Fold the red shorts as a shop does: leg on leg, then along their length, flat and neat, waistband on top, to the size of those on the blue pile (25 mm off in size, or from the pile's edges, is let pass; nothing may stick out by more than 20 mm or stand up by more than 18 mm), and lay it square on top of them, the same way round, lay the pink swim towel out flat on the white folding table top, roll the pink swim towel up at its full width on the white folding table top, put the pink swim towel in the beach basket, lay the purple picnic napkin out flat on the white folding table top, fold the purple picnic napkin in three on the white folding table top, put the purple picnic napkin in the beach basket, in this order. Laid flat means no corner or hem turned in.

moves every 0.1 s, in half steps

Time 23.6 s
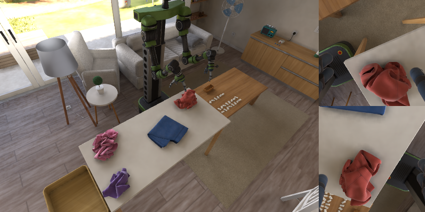C548 R559756540500600500407500536126t500425646i512574647m488574647e511765598 L642772607500600499511499401109t500564646i512438647m488438647e597769678

L401526491500542500500t500489500i500511500m500511500
L401528491500542500500t500489500i500511500m500511500
L403528490498542501500t500489500i500511500m500511500
L404528489500542503500t500489500i500511500m500511500
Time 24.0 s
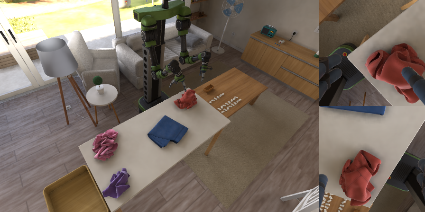C548 R559756540500600500407500536126t500425646i512574647m488574647e511765597 L627776606501600499488499401084t500551646i512450647m488450647e590772681

L403528490500542503500t500489500i500511500m500511500
L402526488500542500500t500489500i500511500m500511500
L401528491500540500500t500492499i500506499m500506499
L403532490500540500500t500498500i500502500m500502500
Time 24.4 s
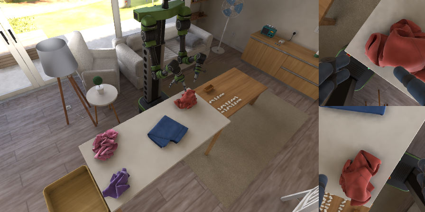C548 R559756540500600500407500536126t500425646i512574647m488574647e511765597 L611780604501600500465500406062t500540645i512461646m488461646e585774684

L414552489498538501500t500492499i500506499m500506499
L425574485498536501500t500499500i500501500m500501500
L432592485498532501500
L436602484500530500500t500503500
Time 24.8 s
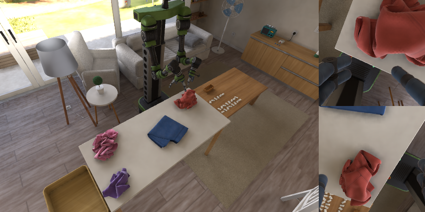C548 R559756540500600500407500536126t500425646i512574647m488574647e511765597 L599791601500600499448500415058t500538645i512463646m488463646e580775688

L438604486500530500500
L440600486500530500500
L455572492498522501500
L475542497
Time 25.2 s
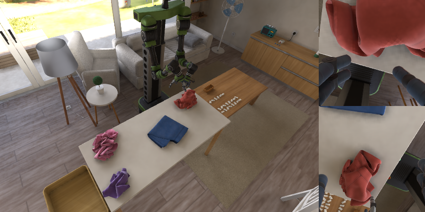C548 R559756540500600500407500536126t500425646i512574647m488574647e511765597 L590806599500600500435500424060t500539645i512462646m488462646e578776692

hold
R500500503
hold
hold
L497510502500488500500t500492500i500508500m500508500
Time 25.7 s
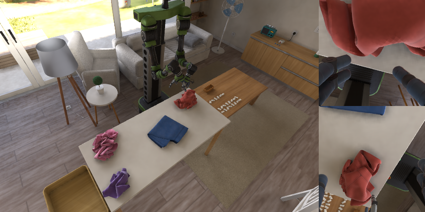C548 R559756540500600500407500536126t500425646i512574647m488574647e511765597 L589807599500600499435499424060t500539645i512462646m488462646e577776693

L494520505500474500500t500496500i500503500m500503500
L491528505500464500500t500485497i500511498m500511498
L491532507500460500500t500495500i500505500m500505500
L489532506500458500500
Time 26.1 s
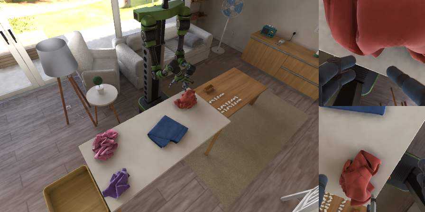C548 R559756540500600500407500536126t500425646i512574647m488574647e511765597 L588810599500600500448500415040t500528644i512470645m488470645e576776696

L489532506500458500500t500494500i500505500m500505500
L489532506498458501500t500482495i500514497m500514497
L491532505497458500500t500496500i500503500m500503500
L491532507499458498500t500506502i500497501m500497501
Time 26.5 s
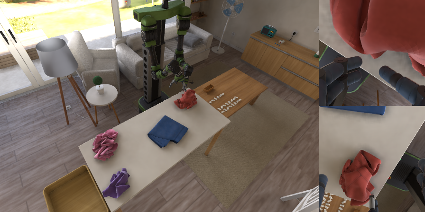C548 R559756540500600500407500536126t500425646i512574647m488574647e511765597 L587815600499600500466500406024t500519643i512478645m488478645e575777700

L491532507499460498500
L491532507500460500500
L492534506500462500500t500503500
L496540501500472500500
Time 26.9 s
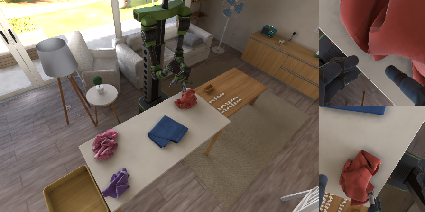C548 R559756540500600500407500536126t500425646i512574647m488574647e511765597 L586820601500600500489500401038t500528646i512473646m488473646e574777703

L499550496
L502558493
L505558491
L505542493
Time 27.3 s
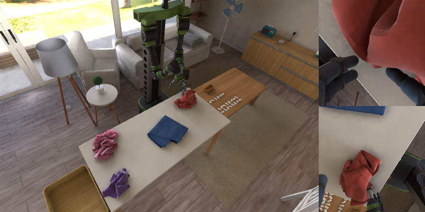C548 R559756540500600500407500536126t500425646i512574647m488574647e511765597 L586829600500600500498500400039t500529645i512472646m488472646e574777703

hold
hold
hold
hold
